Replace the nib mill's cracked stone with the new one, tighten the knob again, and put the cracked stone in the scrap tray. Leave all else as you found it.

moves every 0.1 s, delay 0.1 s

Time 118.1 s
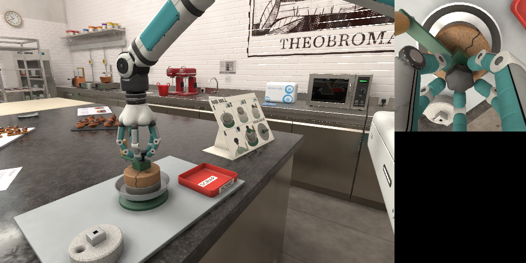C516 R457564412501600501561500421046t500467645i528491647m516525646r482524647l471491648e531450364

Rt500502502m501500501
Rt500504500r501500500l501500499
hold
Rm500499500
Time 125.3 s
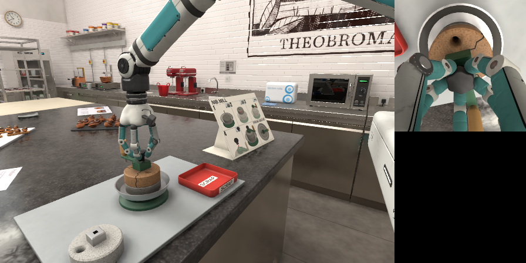C516 R457564412500600500402500519030t500478646i522494647m513520648r486519648l478493648e532450364

R500499501500454500500
R500499501500455500500
R500499500500455500500
R500499500500455500500
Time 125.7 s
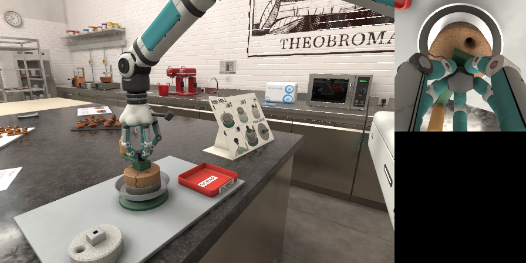C516 R457564412500600500413500451030t500478646i522494647m513519648r486519648l478493648e532451365

R500499500500454500500
R501499500500454500500
R501499500500455500500
R501499500500455500500
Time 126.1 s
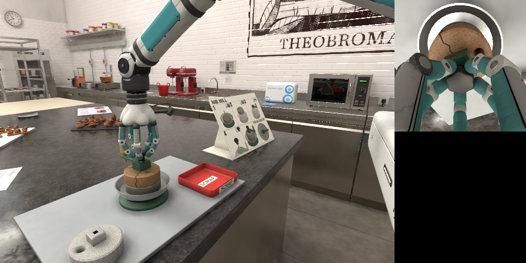C516 R457564412500600500465500406030t500478646i522494647m513520648r486519648l478493648e532451365

R501499499500454500500
R501499499500454501500
R501499499500455501500
R501498499501458500500
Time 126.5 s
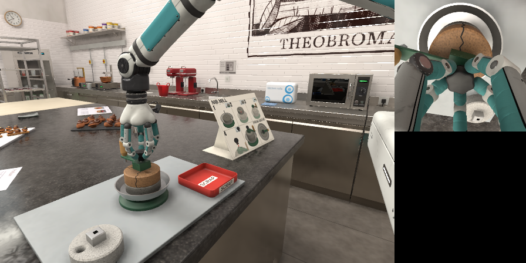C516 R457564412500600499533499406030t500478646i522494647m513520648r486519648l478493648e532451365

R502499499501474500500
R502499499500491500500
hold
hold
